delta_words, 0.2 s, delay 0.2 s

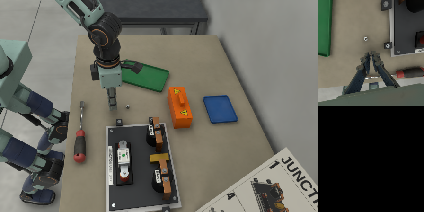R -98 633 520, 0 100 0, 26 0 -97, 9. Camera 674, 7 77 63, 100 -9 0

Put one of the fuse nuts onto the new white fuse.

R right 3 up 28 near 12 ccw 17 close 9
